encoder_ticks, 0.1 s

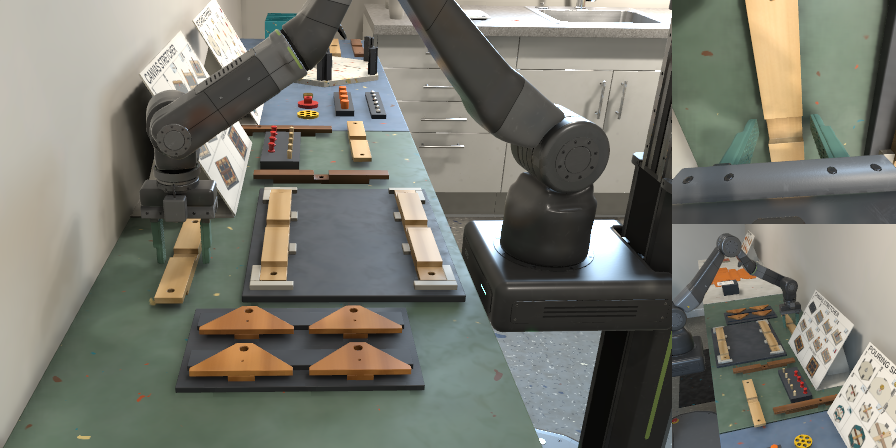R joints -10 54 68 0 58 101, 660 38 867, 0 0 -100, -100 2 0, 60. Torso joints 455. Base. Camera 477 1069 1396, -5 -91 -42, -100 5 2
1936,2666,2825,2047,2702,3198,60,455,0,0,2048

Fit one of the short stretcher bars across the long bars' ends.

1935,2667,2826,2047,2701,3199,20,455,0,0,2048
